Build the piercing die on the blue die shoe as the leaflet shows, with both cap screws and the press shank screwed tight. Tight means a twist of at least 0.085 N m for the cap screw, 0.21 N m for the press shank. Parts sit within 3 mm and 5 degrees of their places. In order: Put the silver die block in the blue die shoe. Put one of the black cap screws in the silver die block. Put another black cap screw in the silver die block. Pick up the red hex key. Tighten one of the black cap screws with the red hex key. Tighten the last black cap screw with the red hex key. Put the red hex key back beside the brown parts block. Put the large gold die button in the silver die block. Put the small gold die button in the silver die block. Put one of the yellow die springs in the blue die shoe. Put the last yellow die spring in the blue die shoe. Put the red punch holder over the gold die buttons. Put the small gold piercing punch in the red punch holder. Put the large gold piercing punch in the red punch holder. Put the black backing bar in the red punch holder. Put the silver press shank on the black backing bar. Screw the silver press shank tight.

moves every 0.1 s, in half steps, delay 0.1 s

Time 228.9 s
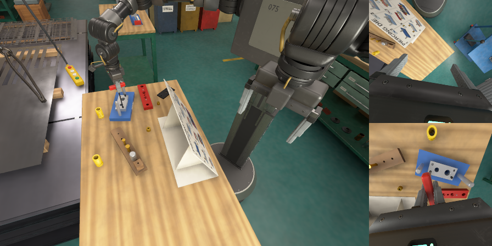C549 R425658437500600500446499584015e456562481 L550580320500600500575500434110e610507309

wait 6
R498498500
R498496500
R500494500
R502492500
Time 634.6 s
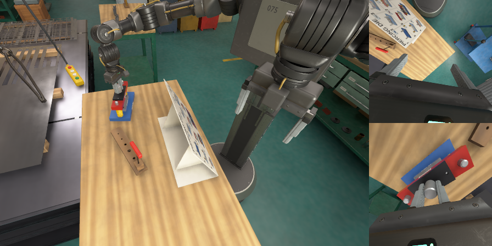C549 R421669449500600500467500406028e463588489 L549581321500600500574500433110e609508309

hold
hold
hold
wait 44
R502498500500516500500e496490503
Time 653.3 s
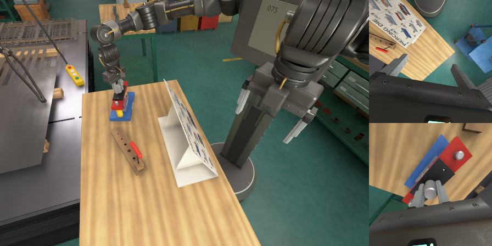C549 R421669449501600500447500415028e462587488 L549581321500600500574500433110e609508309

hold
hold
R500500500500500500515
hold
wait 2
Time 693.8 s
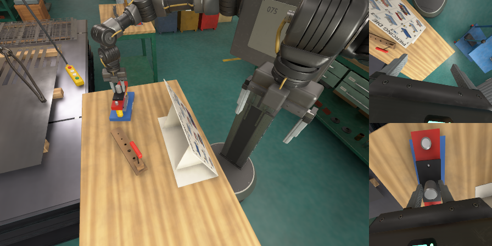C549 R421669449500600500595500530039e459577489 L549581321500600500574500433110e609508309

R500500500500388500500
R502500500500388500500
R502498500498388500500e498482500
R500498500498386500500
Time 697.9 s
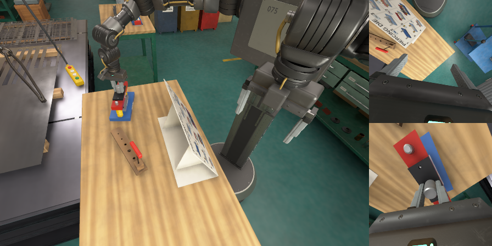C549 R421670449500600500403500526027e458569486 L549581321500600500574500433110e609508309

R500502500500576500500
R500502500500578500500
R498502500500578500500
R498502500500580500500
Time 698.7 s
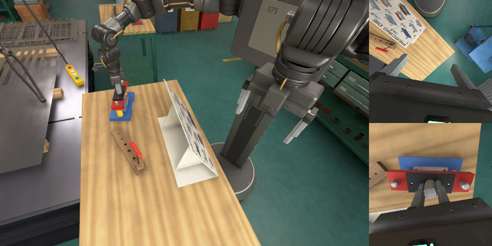C549 R421670449500600500473500596027e458573488 L549581321500600500574500433110e609508309

R498502500500578500500
R498502500500578500500
R498502500500578500500
R498502500500578500500
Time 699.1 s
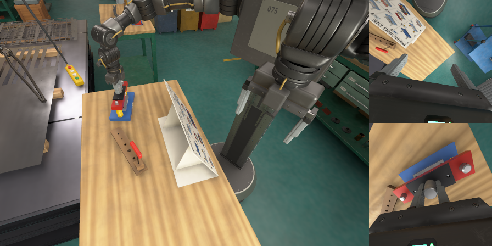C549 R421670449500600500525500597027e459575488 L549581321500600500574500433110e609508309

R498502502498580500500
R498502502498578500500
R498502502500578500500
R498502502500578500500
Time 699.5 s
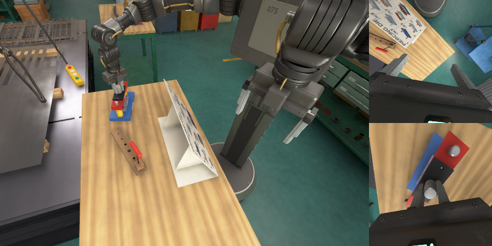C549 R421670449500600500570500571027e459577488 L549581321500600500574500433110e609508309

R498502502500578500500
R500504502500578500500
R500502502500578500500
R500502502500578500500
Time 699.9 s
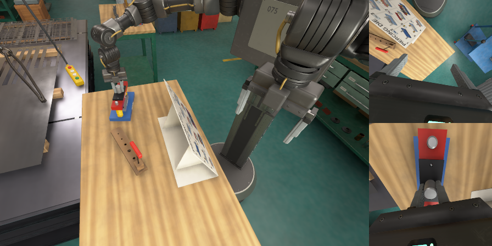C549 R421670449500600500596500527027e460578488 L549581321500600500574500433110e609508309

R500502502498578498500
R500502502498578500500
R500502502500578500500
R500502502500578498500
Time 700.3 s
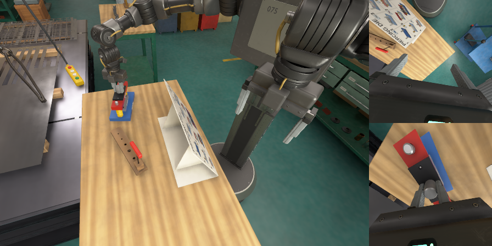C549 R421670449500600500597500475027e460580489 L549581321500600500574500433110e609508309

R500502502500578498500
R500502502500580500500
R500502502500578500500
R500502502500578498500
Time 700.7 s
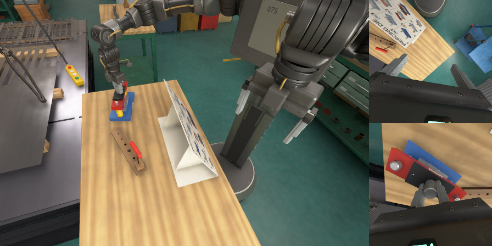C549 R421670449500600500571500430027e461582489 L549581321500600500574500433110e609508309

R500502502500578498500
R502502502500578500500
R502502502500578500500
R500502502500578498500
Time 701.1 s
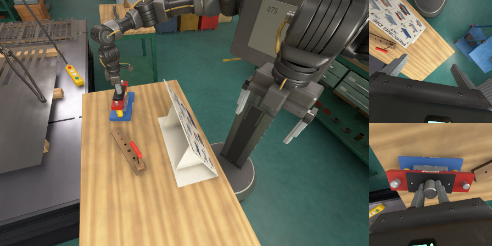C549 R420670449500600500527500404027e461584489 L549581321500600500574500433110e609508309

R500502502500562498500
R502502500498534500500
R502502500498512500500
hold
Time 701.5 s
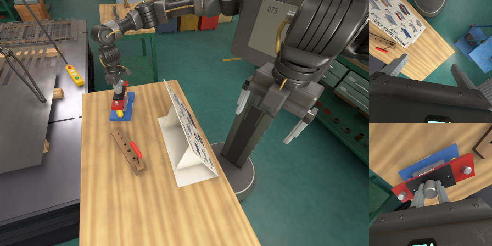C549 R420670449500600500486500401027e462585489 L549581321500600500574500433110e609508309

hold
R500500500500500500500
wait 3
R500500500500500500514
R500500500500500500512
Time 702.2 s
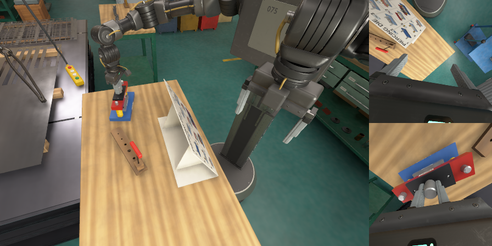C549 R420670449500600500485500401027e462585489 L549581321500600500574500433110e609508309

hold
hold
hold
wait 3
R502498500
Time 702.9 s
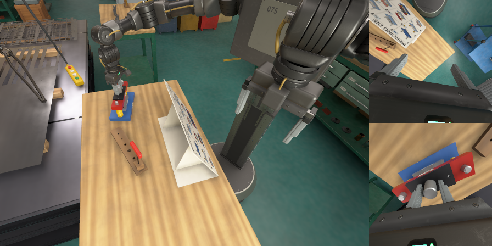C549 R420670449500600500485500401039e462585489 L549581321500600500574500433110e609508309

R502498502500492498500e498490502
R502498502500456498500e492474503
R500498500498418500500
R500498500498394500500
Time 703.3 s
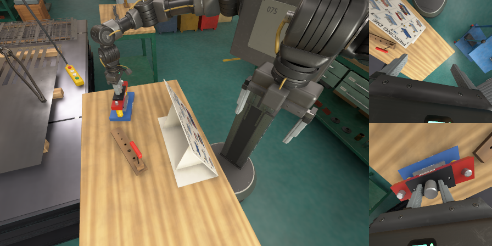C549 R421670449500600500502500400039e461583489 L549581321500600500574500433110e609509309

R500498500500388500500
R500500500500386500500
R500500500500388502500e498484498
R500500500500390500500
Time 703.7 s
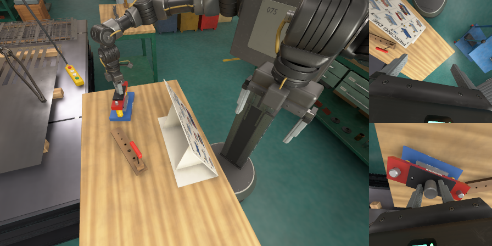C549 R421670449501600500569499427039e460581489 L549581321500600500574500433110e609509309

R500498500498388500500
R502502500500388500500
R500498500498388502500
R502500500500388502500
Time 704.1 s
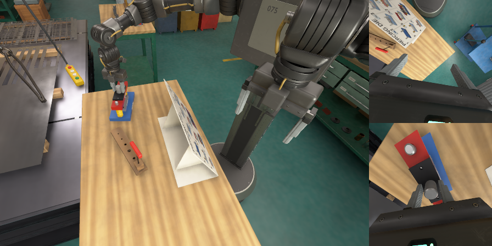C549 R421670449501600499600499493039e460578489 L549581321500600500574500433110e609508309

R500500502500388500500
R500500500500388500500
R500498498498388500500
R500498500498388502500e496482501
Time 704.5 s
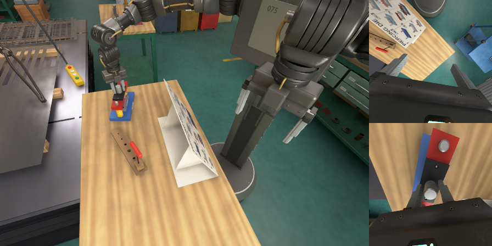C549 R421670449501600500578500563039e459576488 L549581321500600500574500433110e609508309

R502500500500386502500
R500500500500388502500
R500500500500388500500
R500500500500390500500
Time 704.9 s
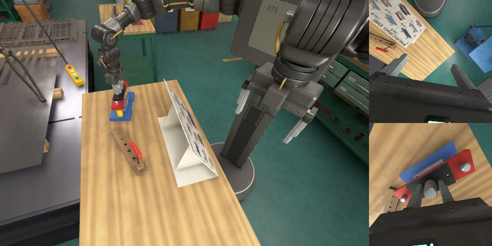C549 R421670449500600500514500599039e459573488 L549581321500600500574500433110e609508309

R500500500500388500500
R500500500498386500500
R500498500498388500500
R502498500500390500500
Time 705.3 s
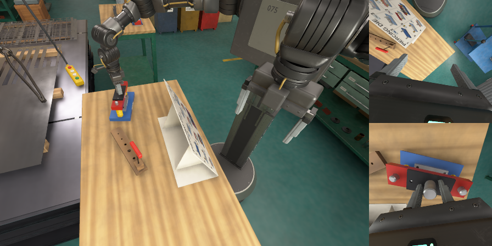C549 R421670449501600499443501582039e458572487 L549581321500600500574500433110e609508309

R502498500500390502500
R500498498500388502500e495482495
R500500500498386500500
R500500500498388500500
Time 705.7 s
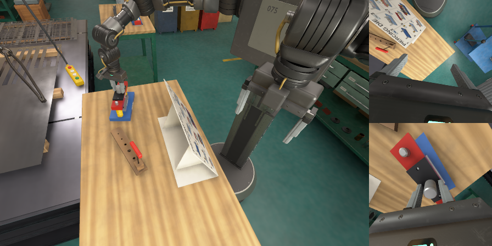C549 R421670449500600500402500522039e458569487 L549581321500600500574500433110e609508309

R500498502500396500500
R500500502500430500500
R500500500500466500500
R500500500
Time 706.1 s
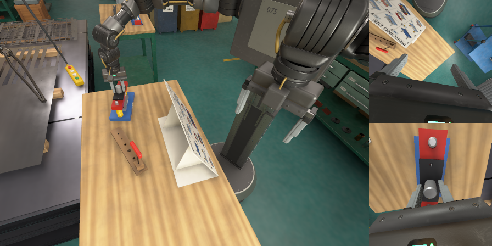C549 R421670449501600499407500464039e457567486 L549581321500600500574500433110e609509309

hold
hold
R500500500500502500493
hold
hold
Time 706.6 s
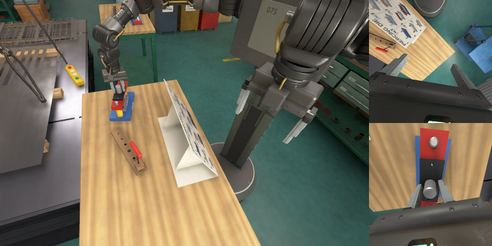C549 R420670449500600499407500463039e457567486 L549581321500600500574500433110e609509309

R502500500500500500493
R502500500500500500493
R500500500500500500493
hold
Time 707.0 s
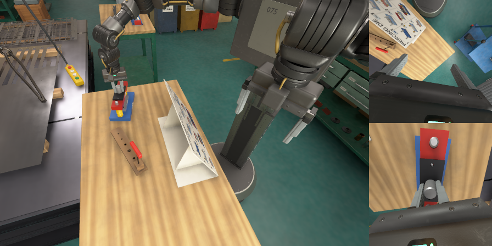C549 R421670449500600499407500463027e457567486 L549581321500600500574500433110e609509309

hold
R500500500500500500493
R500500500500500500504
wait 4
R500500500500516500500
R500500500500544500500
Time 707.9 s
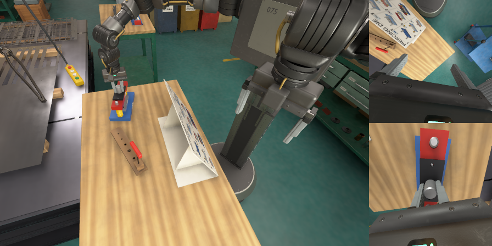C549 R421670449500600499407500464027e457567486 L549581321500600500574500433110e609509309

R500502500500566500500
R500502500500576500500
R500502500500578500500
R500502500500580500500
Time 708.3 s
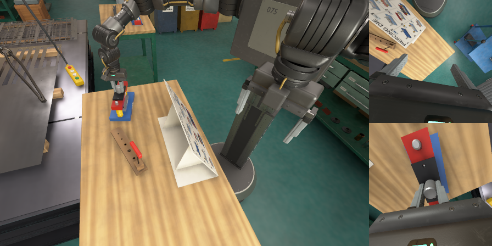C549 R421670449500600499400500506027e457568486 L549581321500600500574500433110e609509309

R500502500500578498500
R500502500500578498500
R500502500500578500500
R500502500500578500500
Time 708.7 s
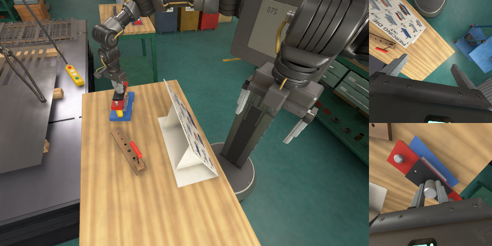C549 R421670449500600499416501555027e458570487 L549581321500600500574500433110e609509309

R498502500500578498500
R498502500500578498500
R498502500500578500500
R498502500500578500500
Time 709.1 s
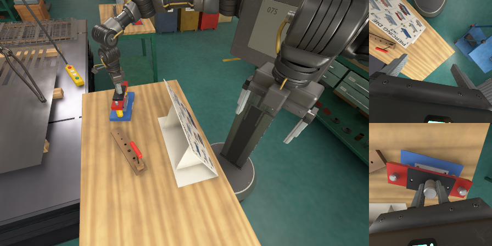C549 R421670449500600500455500589027e458572487 L549581321500600500574500433110e609509309

R498502500500580498500
R498502502500578498500
R498502502500578500500
R498502502500580500500
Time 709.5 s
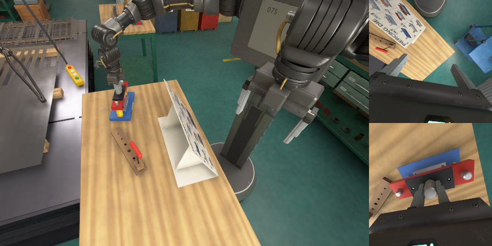C549 R421670449500600500505500600027e459574488 L549581321500600500574500433110e609509309

R498502502500580500500
R498502502498578498500
R498502502498578498500
R498504502500578498500
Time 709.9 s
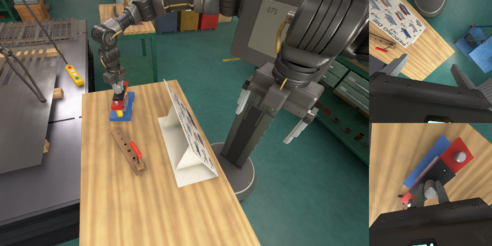C549 R421670449500600500555500584027e459576488 L549581321500600500574500433110e609509309

R498502502500578500500
R498502502500580500500
R498502502500578500500
R498502502500578500500
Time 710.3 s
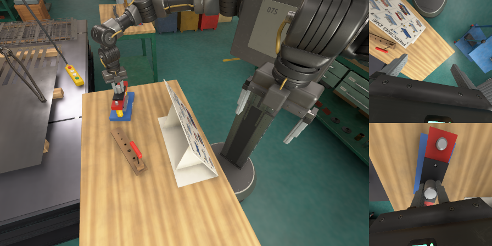C549 R421670449500600500589500545027e459578489 L549581321500600500574500433110e609509309

R498504502500578500500
R498502502500580498500
R500500500500480500500
hold
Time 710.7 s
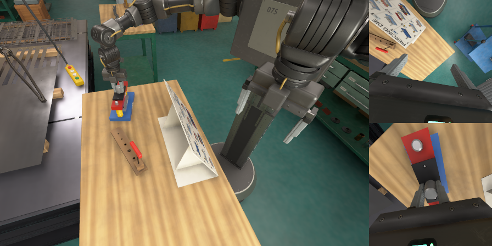C549 R421670449501600499600499497027e460580489 L549581321500600500574500433110e609509309

hold
hold
hold
hold
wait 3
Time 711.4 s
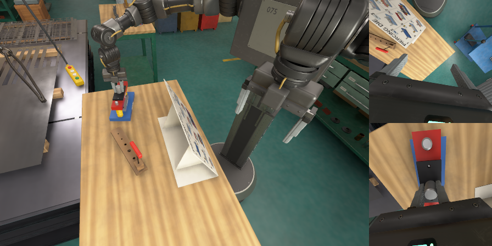C549 R421670449500600500597500523027e460579489 L549581321500600500574500433110e609509309

hold
hold
R500502498
hold
R499504496500500500500
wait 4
R499502496
hold
hold
hold
R500502498500502500500
hold
R499504496
R499504496500504500500
hold
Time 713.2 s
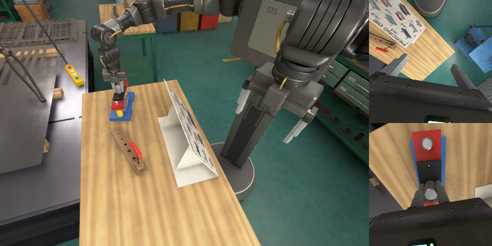C549 R421670449500600500597500522027e460579489 L549581321500600500574500433110e609509309

R499502496
hold
hold
hold
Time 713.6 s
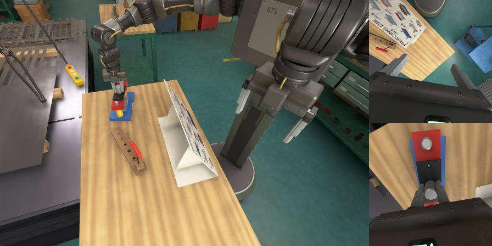C549 R421670449500600500598500522027e460579489 L549581321500600500574500433110e609509309

hold
R500504498
R500504498500504500500
hold
R500502498
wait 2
R500504498
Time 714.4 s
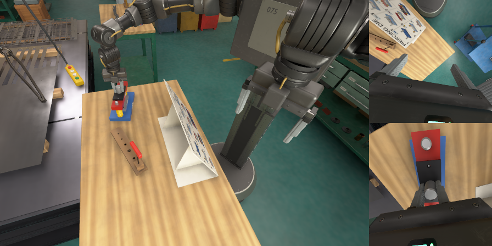C549 R421670449500600500598500521027e460579489 L549581321500600500574500433110e609509309

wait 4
R500502498500504500500
hold
hold
R500504498500504500500
hold
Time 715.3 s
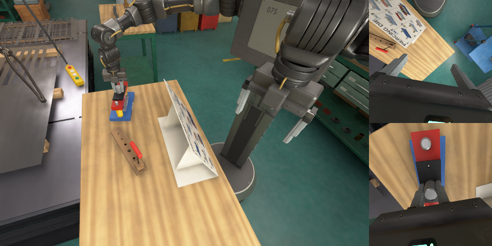C549 R421670449500600500598500520027e460579489 L549581321500600500574500433110e609509309

R500502498
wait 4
R500504498500504500500
hold
hold
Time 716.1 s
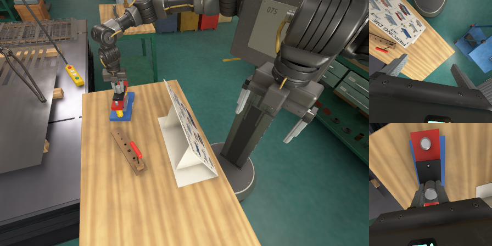C549 R421670449500600500598500519027e460579489 L549581321500600500574500433110e609509309

R500502498500504500500
hold
hold
R500504498498504500500
hold
R500502498
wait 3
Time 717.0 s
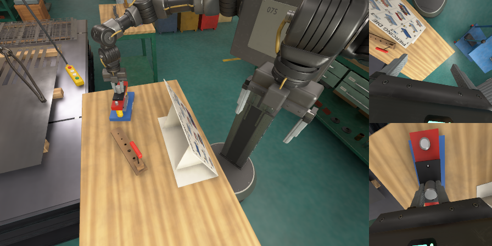C549 R421670449500600500598500518027e460579489 L549581321500600500574500433110e609509309

hold
R500502498500504500500
R500504498
hold
R500502498500506500500
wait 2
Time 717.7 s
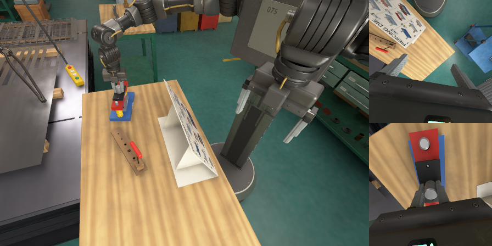C549 R421670449500600500599500517027e460579489 L549581321500600500574500433110e609509309

R500504498
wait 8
R500500500500500500500
hold
hold
hold
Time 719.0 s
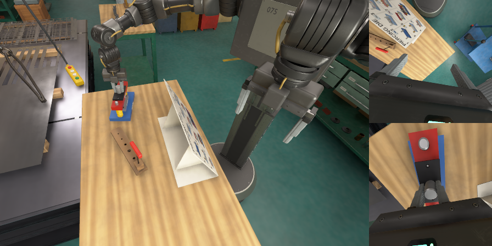C549 R421670449500600500599500516027e460579489 L549581321500600500574500433110e609509309

R500500498500500500523
hold
hold
hold
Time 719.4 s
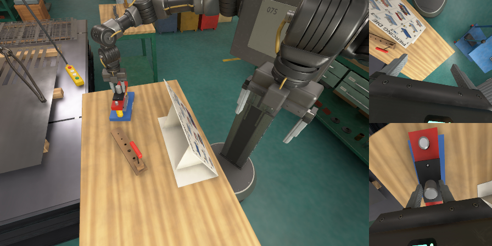C549 R421670449500600500599500516048e460579489 L549581321500600500574500433110e609509309

R500500502
hold
hold
hold
R502486500500502500505
